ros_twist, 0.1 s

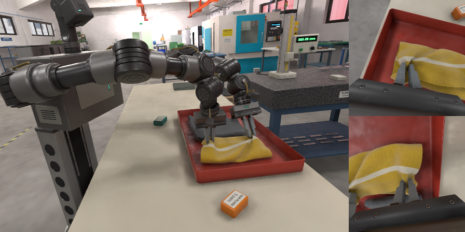R 604 34 66, -4 18 -98, -90 -42 -4, 9. L 755 116 67, 31 -44 -85, -88 -47 -7, 10. Base. Camera 752 -685 444, -35 87 -35, 93 35 -7

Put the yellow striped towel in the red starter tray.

right_twist: {linear: {x: -0.043, y: 0.077, z: -0.054}, angular: {x: -0.08, y: 0.07, z: 0.09}}
right_gripper: {position: 0.007}
left_twist: {linear: {x: -0.038, y: 0.073, z: -0.054}, angular: {x: -0.01, y: 0.20, z: -0.09}}
left_gripper: {position: 0.008}
cmd_vel: {linear: {x: 0.000, y: 0.000}, angular: {z: 0.00}}
